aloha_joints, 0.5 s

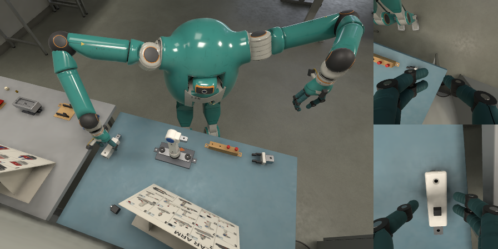R joints 68 115 -90 119 93 -47 140, 291 -501 50, 1 0 -100, -50 -86 0, 57, tips 0 -37 146, 12 37 147, -12 36 147. L joints 125 114 -89 128 -67 96 126, 321 376 300, 1 1 -100, 7 100 1, 25, tips 0 21 145, 12 -20 146, -12 -20 146. Torso joints 444. Base. Camera 767 -138 967, -52 4 -85, 10 100 -1
[2.178, 1.997, -1.548, 2.242, -1.169, 1.677, 2.207, 0.19, 0.000, 0.021, 0.145, 0.012, -0.020, 0.146, -0.012, -0.020, 0.146, 1.180, 2.012, -1.564, 2.085, 1.617, -0.817, 2.442, 0.45, 0.000, -0.037, 0.146, 0.012, 0.037, 0.147, -0.012, 0.036, 0.147, 0.444, 0.000, 0.000, 0.000]

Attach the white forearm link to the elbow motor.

[2.179, 1.997, -1.548, 2.242, -1.169, 1.677, 2.207, 0.20, 0.000, 0.022, 0.145, 0.012, -0.020, 0.146, -0.012, -0.020, 0.146, 1.143, 1.960, -1.586, 2.061, 1.563, -0.762, 2.482, 0.46, 0.000, -0.038, 0.146, 0.012, 0.037, 0.147, -0.012, 0.037, 0.147, 0.444, 0.000, 0.000, 0.000]
